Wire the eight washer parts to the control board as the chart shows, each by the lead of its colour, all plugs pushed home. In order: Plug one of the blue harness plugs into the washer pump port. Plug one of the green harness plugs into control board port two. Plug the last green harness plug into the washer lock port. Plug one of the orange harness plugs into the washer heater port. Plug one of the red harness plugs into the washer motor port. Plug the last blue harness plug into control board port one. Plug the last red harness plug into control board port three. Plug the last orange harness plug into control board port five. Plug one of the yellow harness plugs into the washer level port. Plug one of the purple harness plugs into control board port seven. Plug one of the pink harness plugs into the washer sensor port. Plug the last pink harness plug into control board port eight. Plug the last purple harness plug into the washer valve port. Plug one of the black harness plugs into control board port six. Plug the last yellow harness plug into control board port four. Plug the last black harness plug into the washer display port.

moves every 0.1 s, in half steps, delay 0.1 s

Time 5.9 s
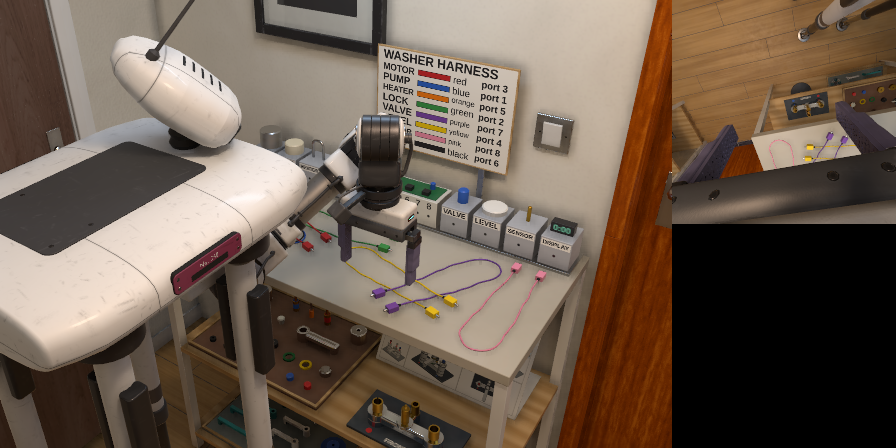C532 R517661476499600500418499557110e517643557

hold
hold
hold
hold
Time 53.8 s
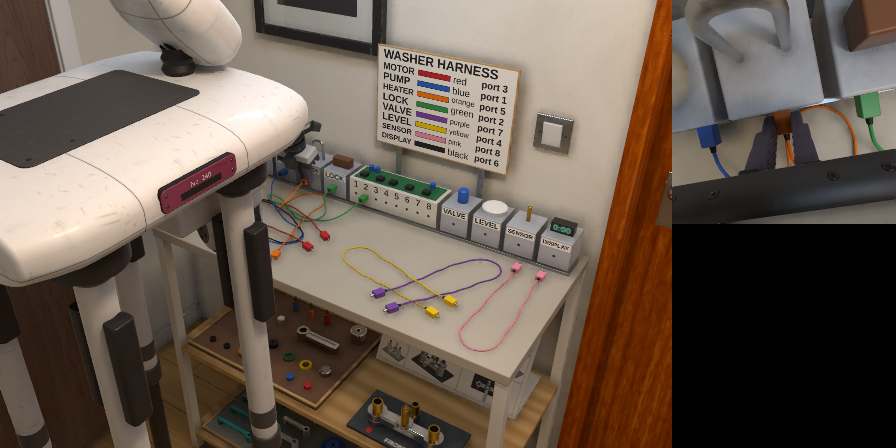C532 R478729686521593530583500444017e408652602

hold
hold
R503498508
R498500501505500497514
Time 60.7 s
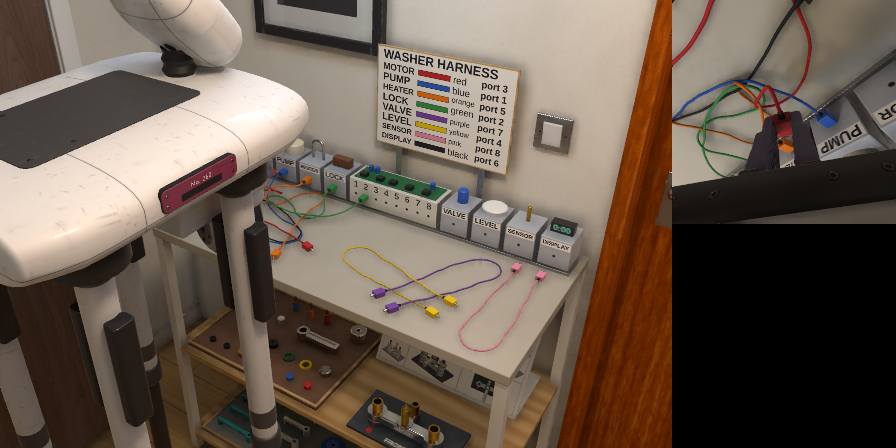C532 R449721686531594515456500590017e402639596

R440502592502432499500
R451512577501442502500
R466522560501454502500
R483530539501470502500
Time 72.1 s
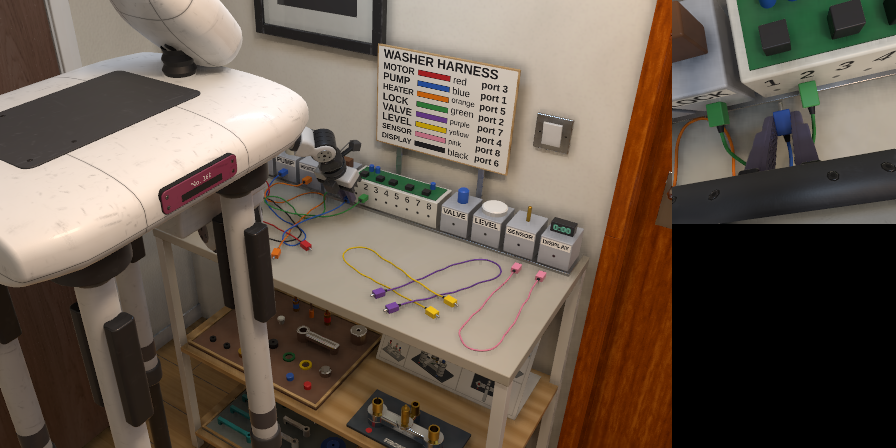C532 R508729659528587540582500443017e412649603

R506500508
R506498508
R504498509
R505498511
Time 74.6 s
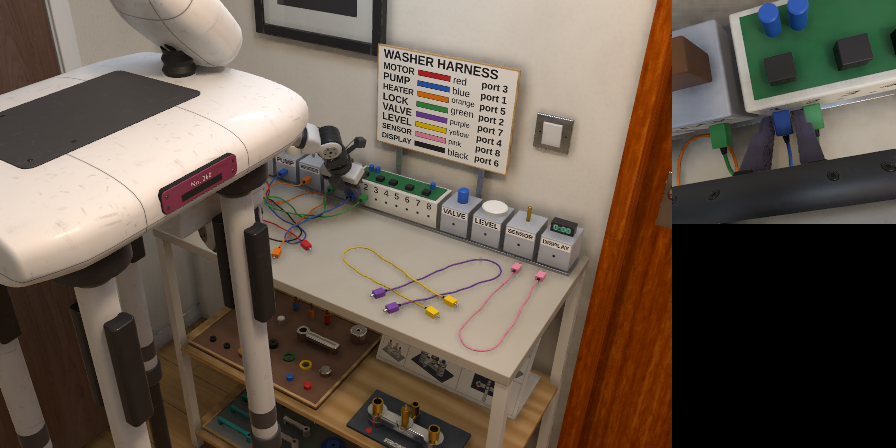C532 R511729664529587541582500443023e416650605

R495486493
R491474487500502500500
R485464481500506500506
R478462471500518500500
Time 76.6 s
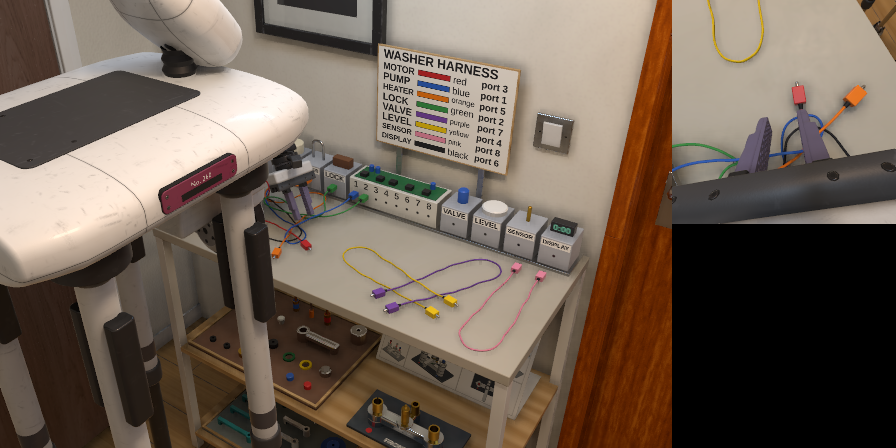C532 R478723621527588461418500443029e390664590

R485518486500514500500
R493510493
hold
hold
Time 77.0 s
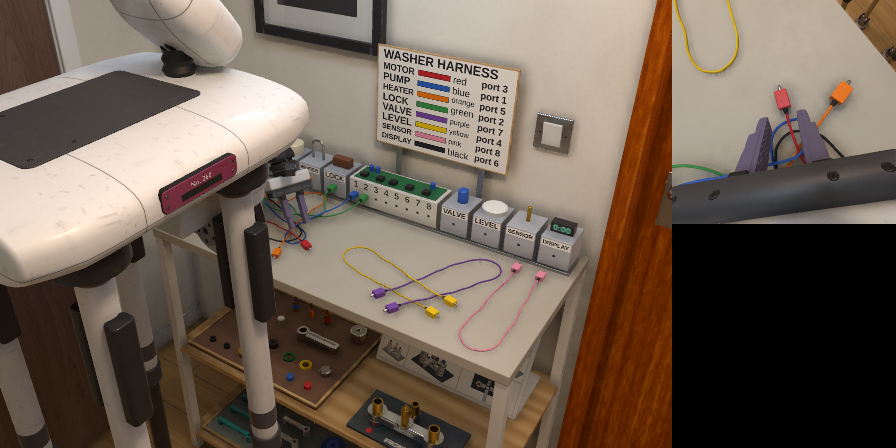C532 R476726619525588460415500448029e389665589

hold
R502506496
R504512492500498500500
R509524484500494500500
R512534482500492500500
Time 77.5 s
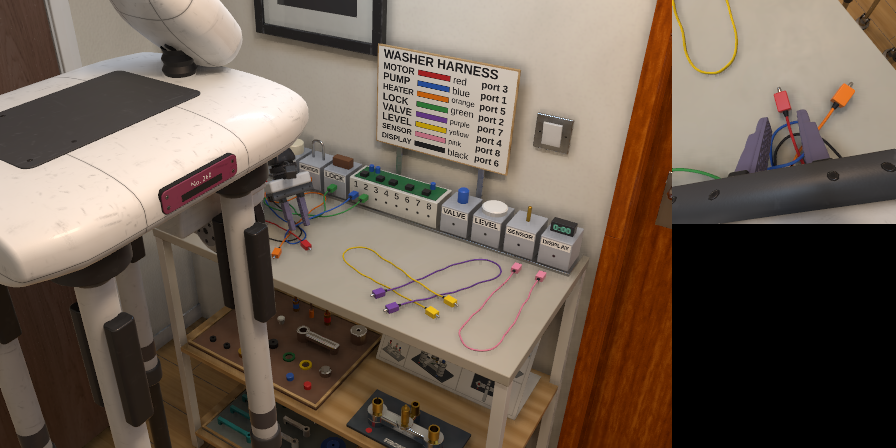C532 R477728617525588460416500446029e388666589

R514540478500492500500
R514538478500492500500
R510528483500494500500
R508518490500496500500
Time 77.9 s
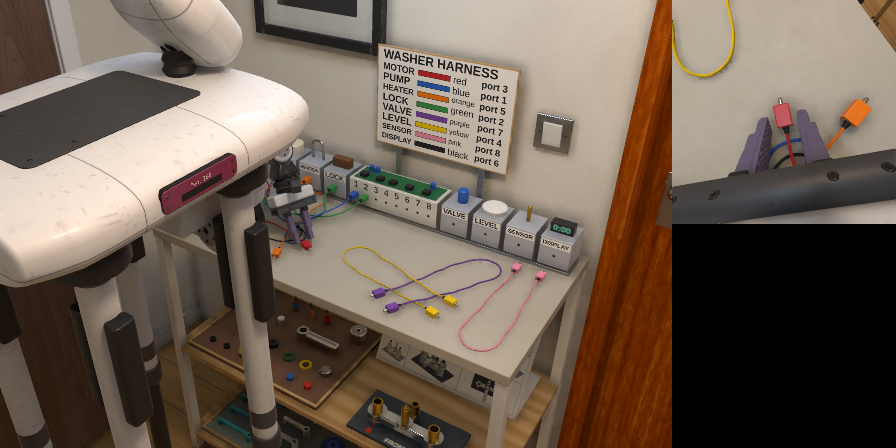C532 R479735613527588461418500442029e388670588

R504510495
hold
hold
R498498501500500500470
hold
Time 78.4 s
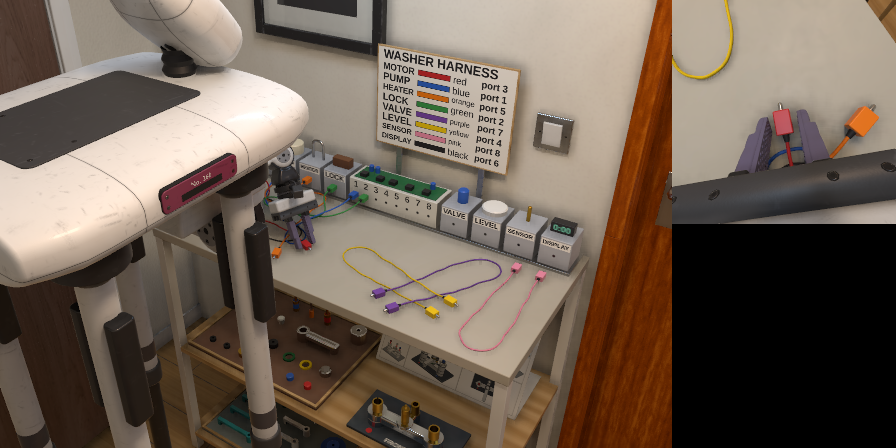C532 R480737612528588462419500441029e388670587

R500500500
hold
hold
hold
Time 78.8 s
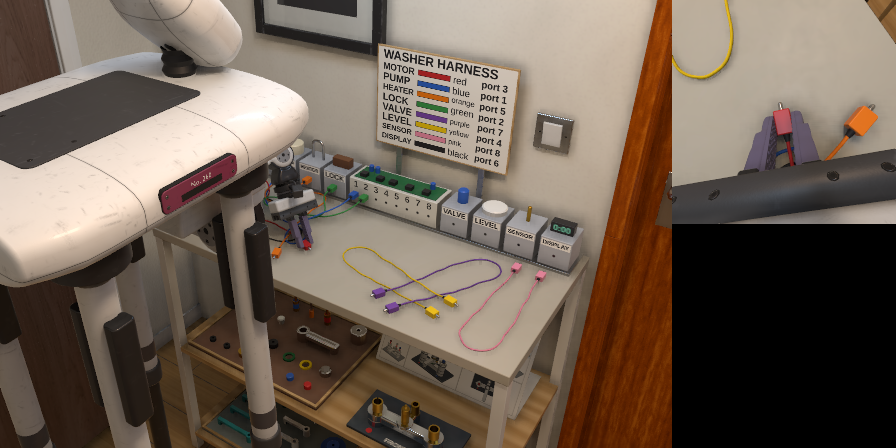C532 R480737613528588462419500441017e388670587

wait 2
R501490502
R502478503
R505460504
R508444504500498500500
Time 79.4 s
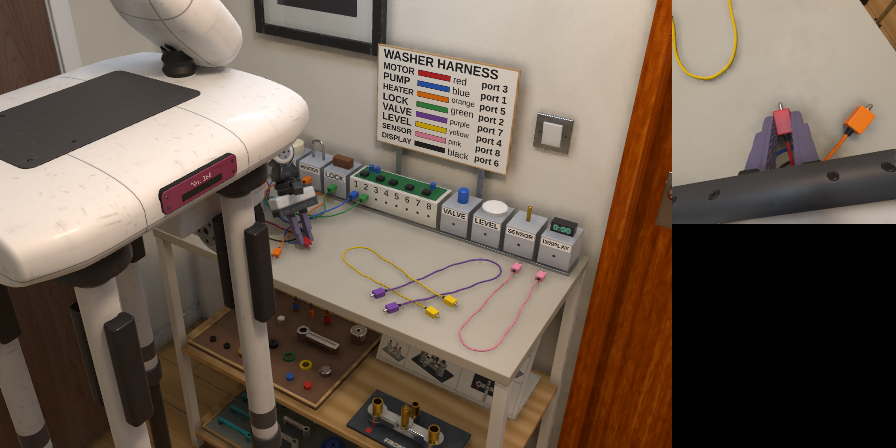C532 R480732613528588462419500441017e388668588

R514438510500488500500
R524442517499476498500
R536460528499458498500
R545476537499444498500
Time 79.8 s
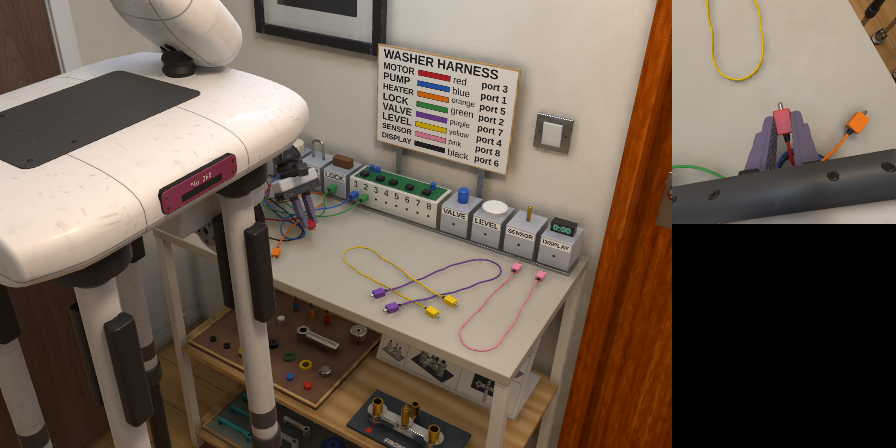C532 R485721617534588466430500429017e388663589

R549488544499430498500
R551494545499424498500
R552498547499420498500
R555498547501420497500
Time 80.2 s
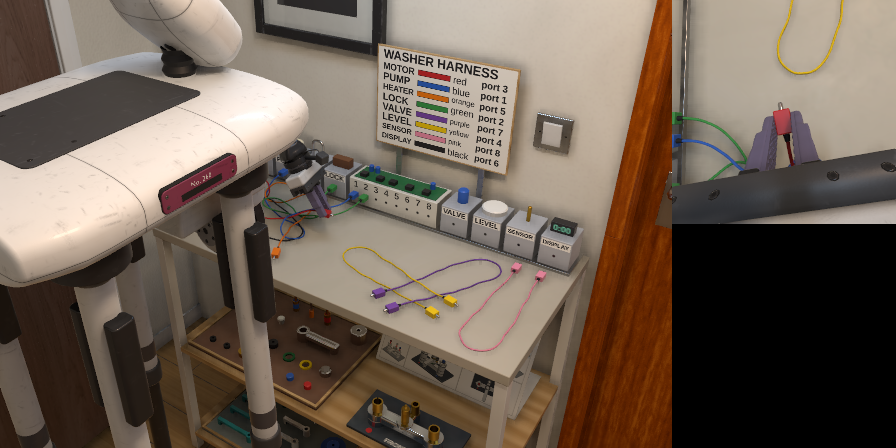C532 R496720626546588486474499403017e390659590

R556498549502420496500
R557500551501420497500
R557498551501420497500
R556498549502422499500
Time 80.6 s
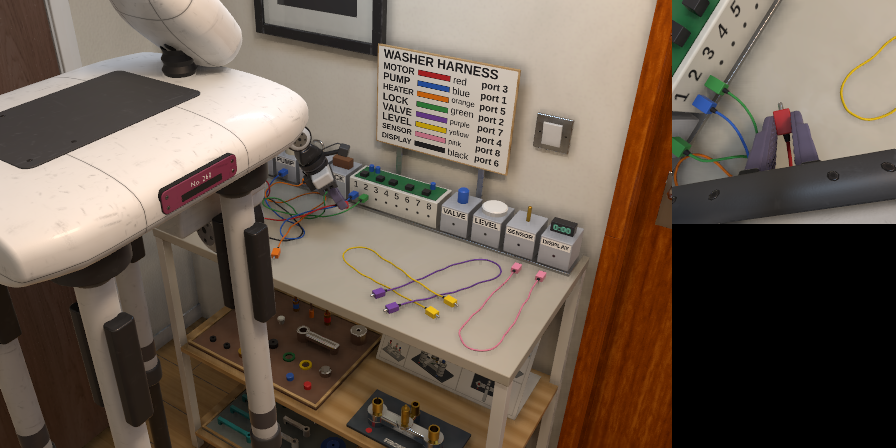C532 R507719637548587513529499404017e397649595

R553498546503424498500e572458538
R552500544503426498500e576480540
R544512540502436499500e572500538
R537524535503450501500e565518535
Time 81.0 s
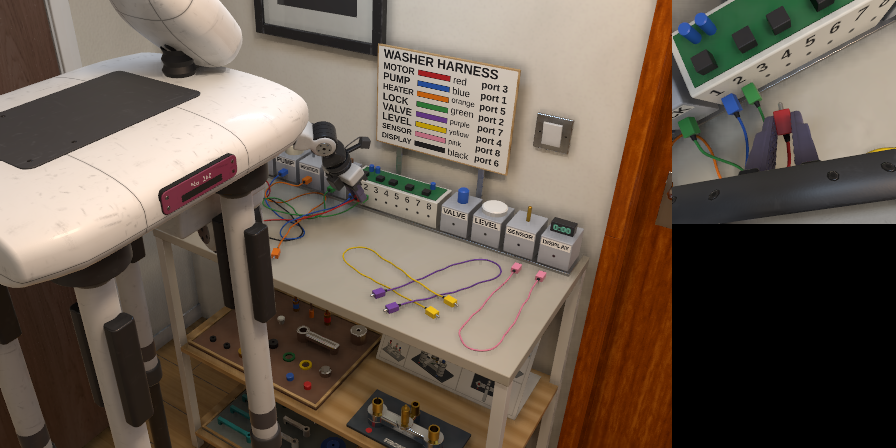C532 R517720646536586536572499430017e412644602

R524536527503468501500e547528526
R514538517501482502500e531524517
R505532511500492500500e518516509
R503522505e508512504
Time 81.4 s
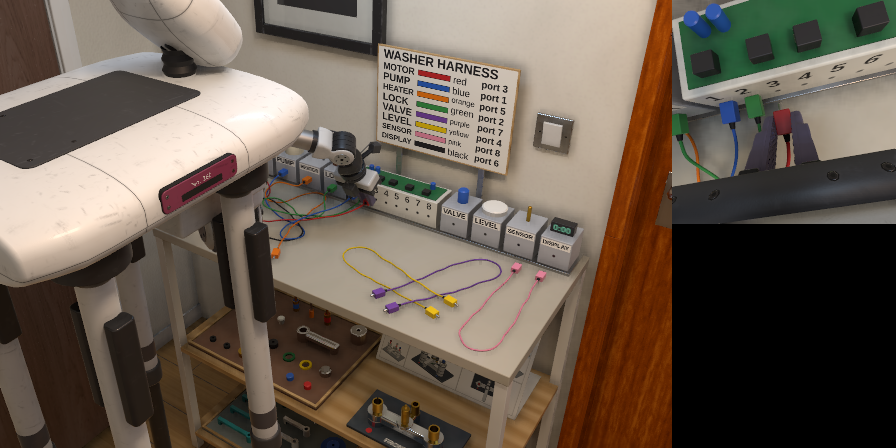C532 R521727650530586542582500443017e419649606

Re501508502
hold
R500500500
hold
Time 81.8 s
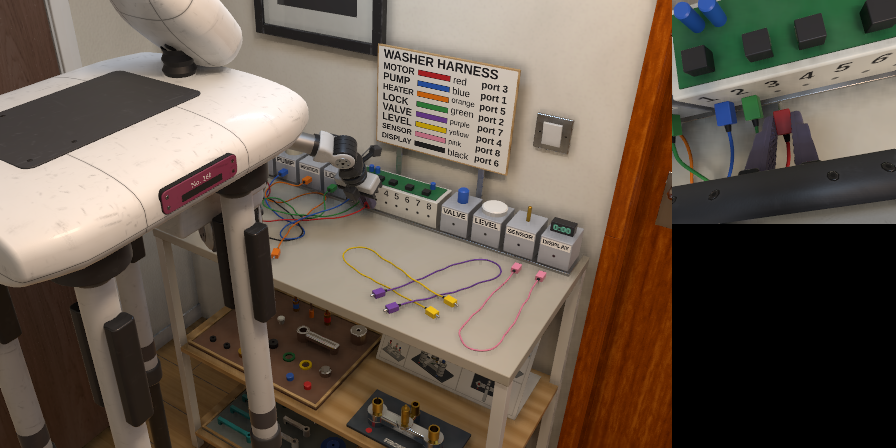C532 R521728650530586542582499443017e420650607

hold
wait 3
R501500502
R502500506
R504500509
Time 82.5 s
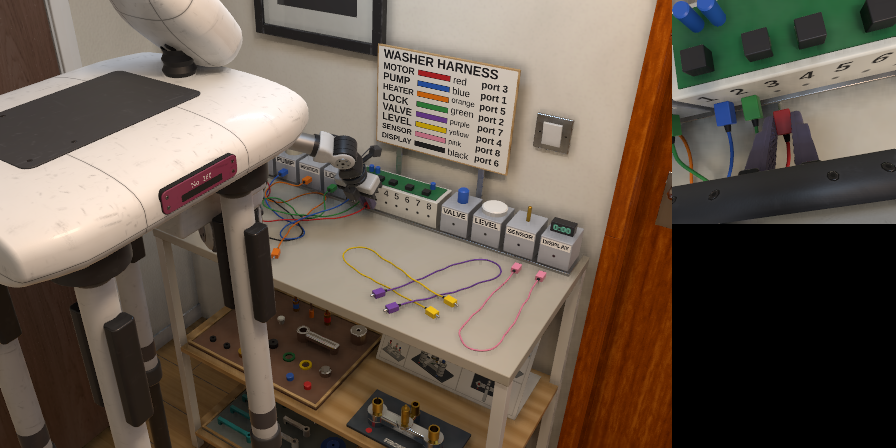C532 R521728650530586542582499443017e420650607

R507500510
R506502508
R506502508
R506502508
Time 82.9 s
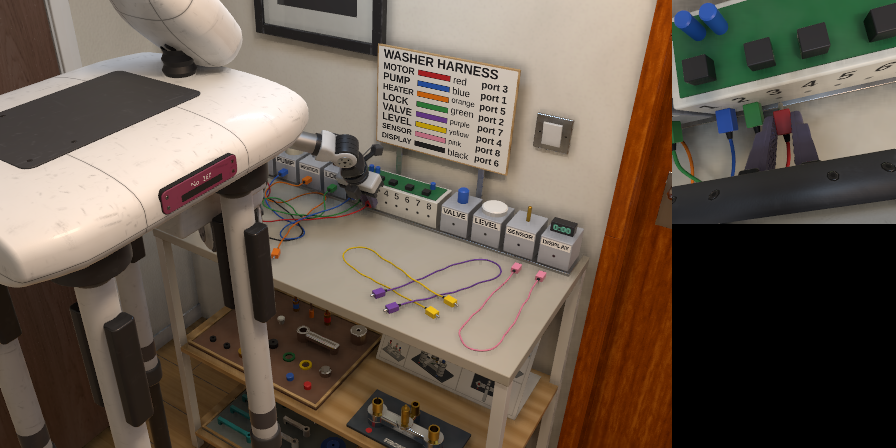C532 R522729652530586542582499443017e421650607

R507500507
R507500507
R506498508
R507502510
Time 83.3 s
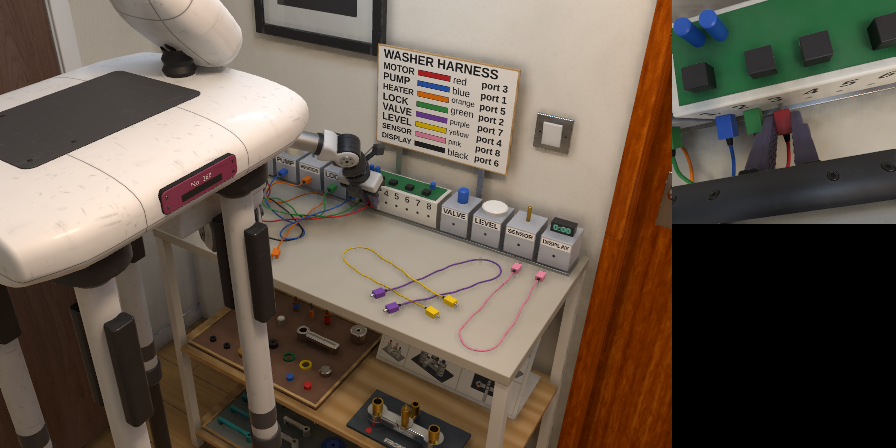C532 R523728653530586542582499443017e423651608

R508502512
R509502513
R509502516
R509500516
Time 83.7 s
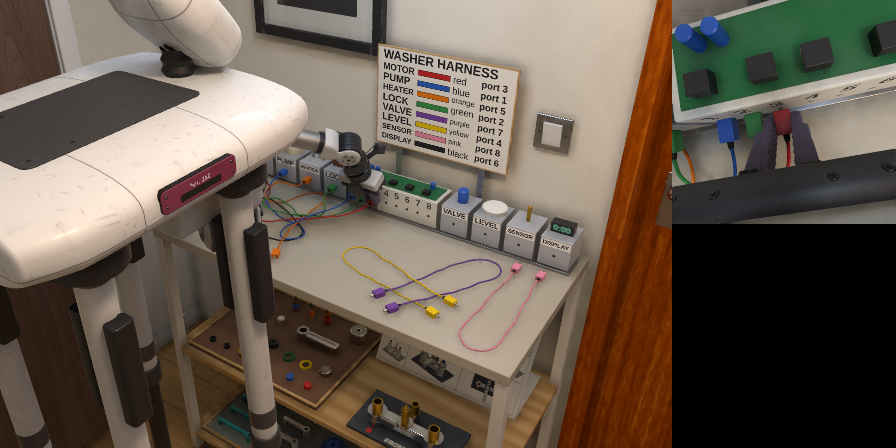C532 R524728655529586541582499443017e424651608

hold
hold
R505500507
R502500503503500498515
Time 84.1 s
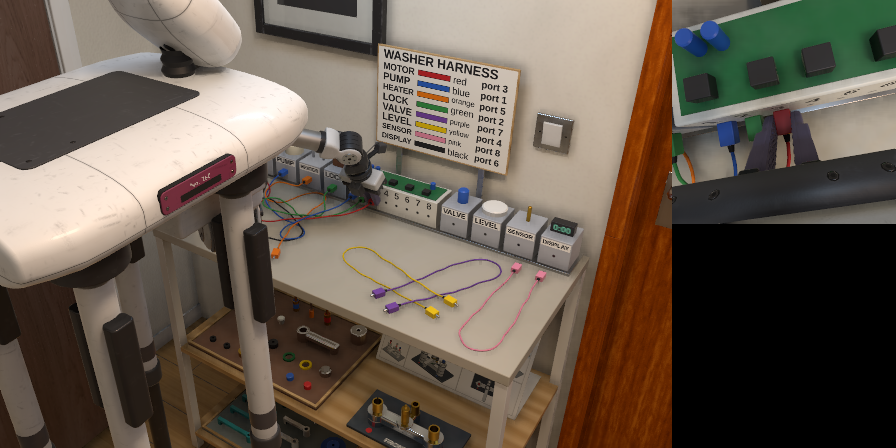C532 R524728655529586541582499443017e424651608

R501500502502500499507
hold
hold
hold
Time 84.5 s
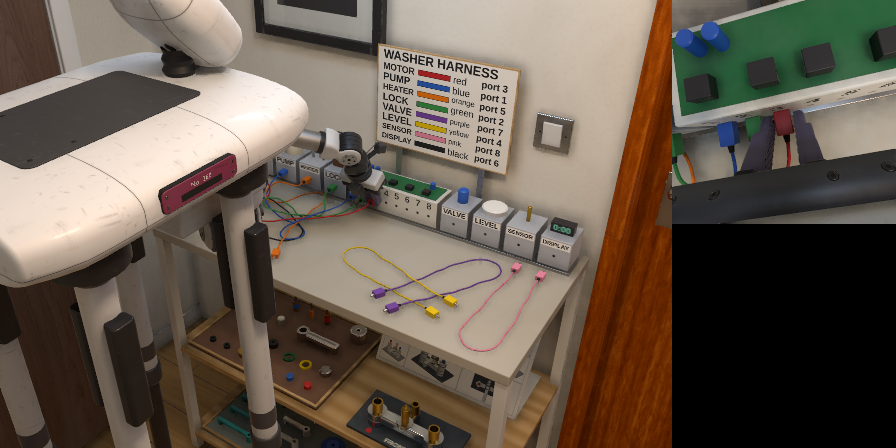C532 R525728655530586541582499443029e424651608

hold
R500500500
R498494497
R494486492
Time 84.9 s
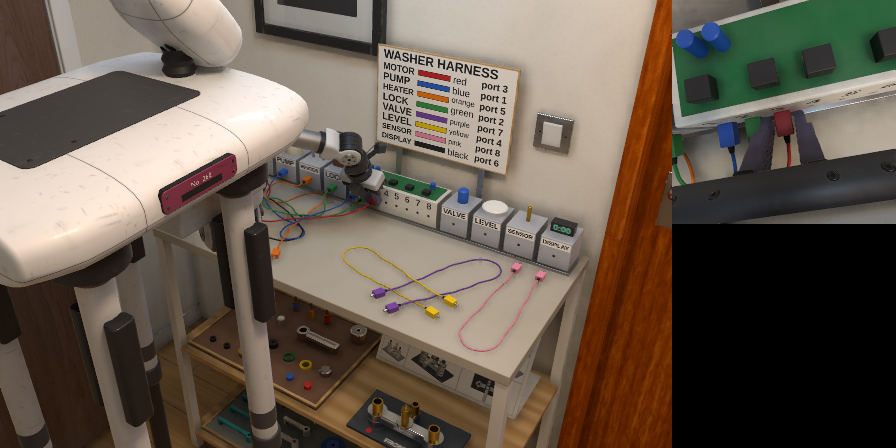C532 R524728655530586541582499443024e423651608

R488472486500504500500
R484464480500508500506
R473462472500520500500
R463468467500536500500
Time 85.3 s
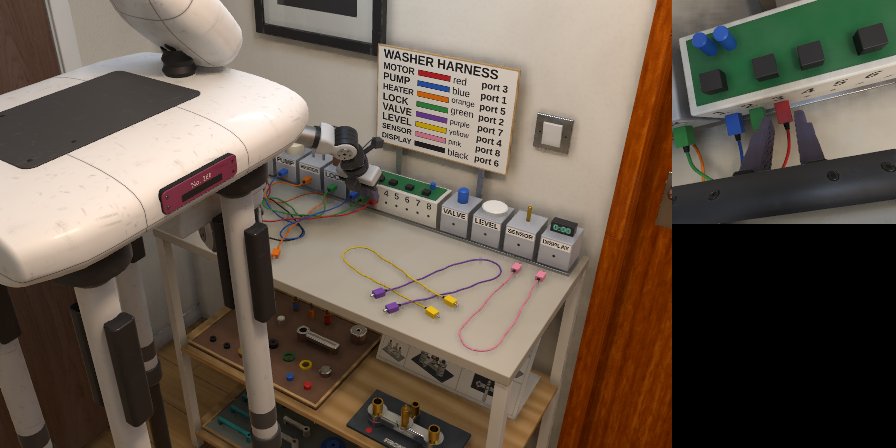C532 R522723652531586540580499440024e420648606

R453480464500556500500
R446492464498570501500
R443498464498578501500
R442500462498582501500
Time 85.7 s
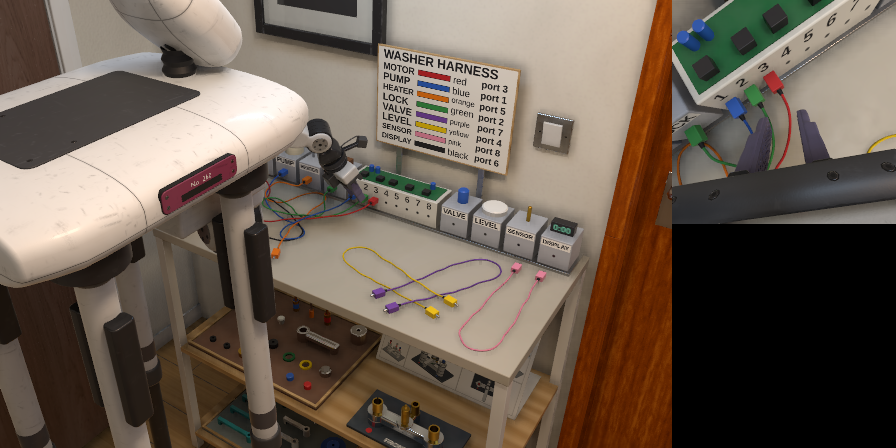C532 R511719643545586522543500410030e402646598

R441502460498584501500
R442502458498586501500
R442502458498586501500
R440502459498586501500
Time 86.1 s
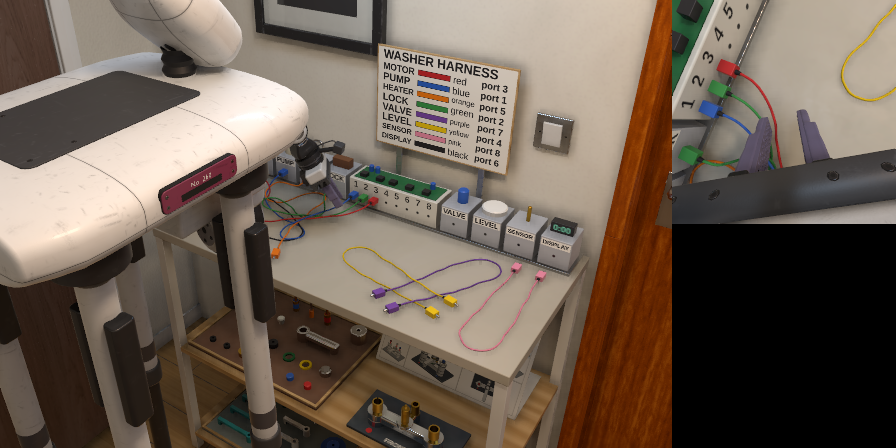C532 R500719635549587496493500400030e394654593

R440502459500586500500
R439504457501588502500
R437504458499586503500
R436504459499586503500
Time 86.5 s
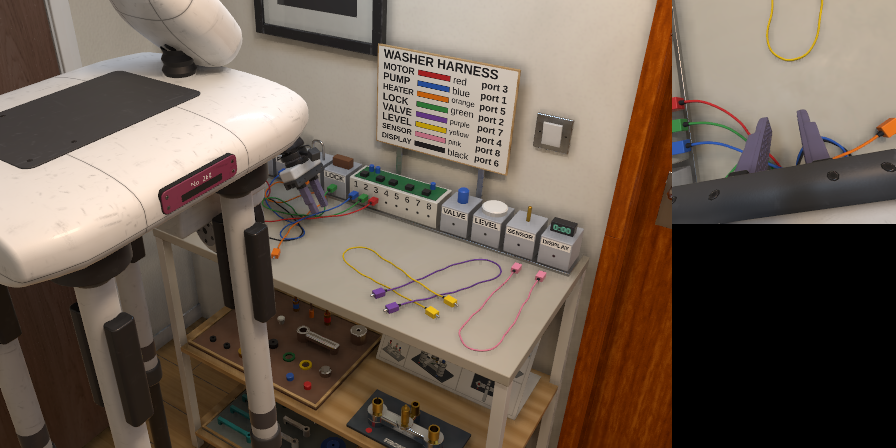C532 R486719626536587467432501427030e392662592

R437502458499586503500
R437502458499586503500
R439506462499584503500
R441512463501578502500
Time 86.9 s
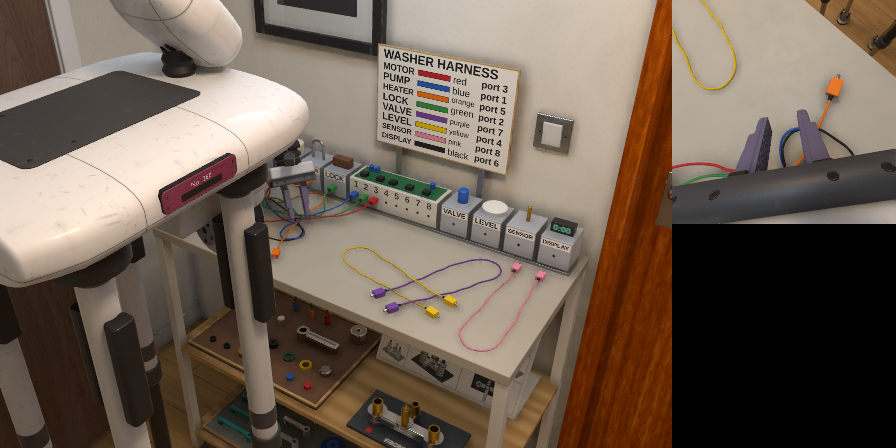C532 R473720617511588453403500477030e393662592

R447520466501566502500
R454524471499552503500
R466522479499534503500e495494496
R479516488500520500500e499486498
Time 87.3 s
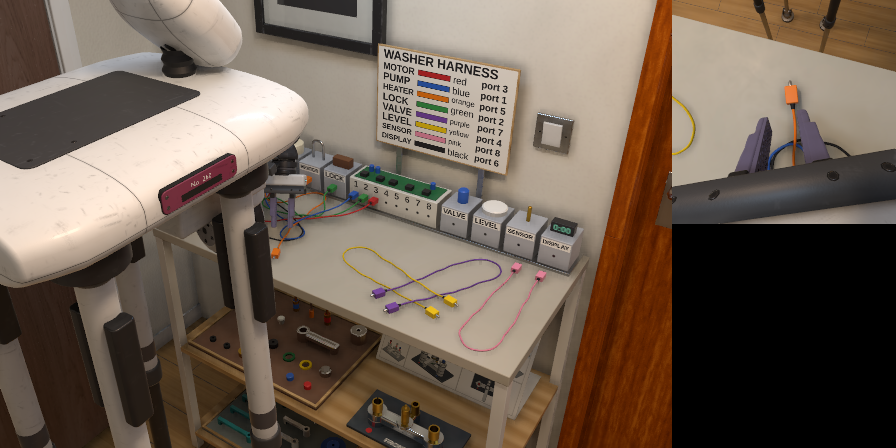C532 R463724611493588453401500515030e392662591

R491510494
R496504498500502500500
hold
hold
